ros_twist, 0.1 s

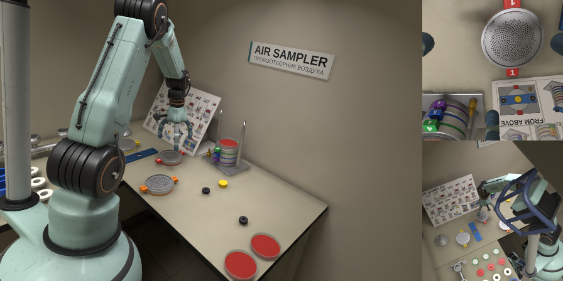R 433 154 118, 1 0 -100, 73 69 0, 127, tips 0 -72 147, 61 36 147, -62 36 147. Base. Camera -297 -462 586, 77 47 -43, 56 -82 10

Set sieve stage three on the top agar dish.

twist: {linear: {x: -0.069, y: 0.217, z: -0.043}, angular: {x: 0.00, y: 0.00, z: 0.00}}
gripper: {position: 0.127}
thumb: {thumb_x: 0.000, thumb_y: 0.000, thumb_z: 0.000}
index: {index_x: 0.000, index_y: 0.000, index_z: 0.000}
middle: {middle_x: 0.000, middle_y: 0.000, middle_z: 0.000}
cmd_vel: {linear: {x: 0.000, y: 0.000}, angular: {z: 0.00}}
